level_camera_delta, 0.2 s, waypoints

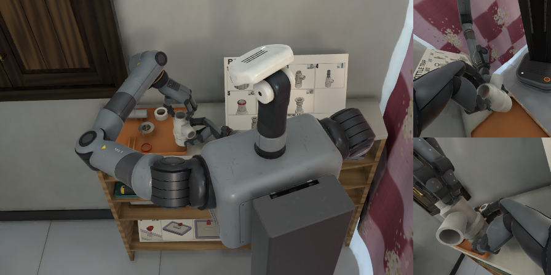R -140 1262 1114, -94 30 -14, -15 -1 99, 51, tips 16 12 124, 27 80 125, 6 79 125, -14 42 57. L -152 1155 1112, 0 100 1, -98 0 19, 33, tips 17 -22 123, 26 -72 125, 6 -70 124, -13 -41 58. Base. Camera 1325, -4 75 66, 100 6 0

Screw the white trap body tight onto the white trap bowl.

R502500500499500500485t506539490i498481497m500482495r500499500 L501500500499561501485t501491498i500506499m500504499r500499500 B500500500
